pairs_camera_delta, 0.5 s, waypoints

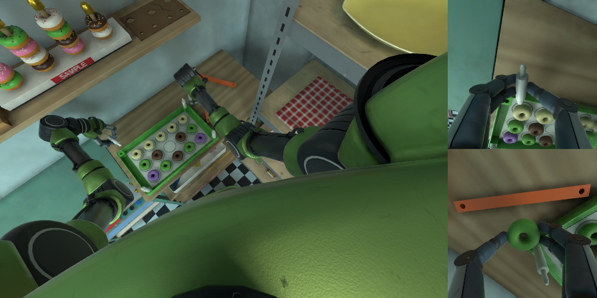R -159 -273 925, 1 33 94, 18 93 -33, 46, tips 0 -31 145, 12 32 147, -12 31 146. L -535 -48 848, 10 35 93, 59 -78 23, 11, tips 0 13 143, 12 -14 147, -12 -15 146. Base. Camera 848, 0 -33 -94

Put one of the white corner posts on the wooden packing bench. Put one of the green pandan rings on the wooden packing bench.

R: position x=-1 y=-4 z=+50 rotation rx=+0.3 ry=-0.9 rz=-0.9 grip=-15 thumb thumb_x=+0 thumb_y=+10 thumb_z=-2 index index_x=+0 index_y=-9 index_z=-2 middle middle_x=+0 middle_y=-9 middle_z=-1 | L: position x=-3 y=+10 z=+41 rotation rx=-6.2 ry=+3.8 rz=-4.0 grip=-11 thumb thumb_x=+0 thumb_y=-21 thumb_z=-10 index index_x=+0 index_y=+23 index_z=-10 middle middle_x=+0 middle_y=+23 middle_z=-11 | base forward=+0 left=+0 turn_left=+0.0
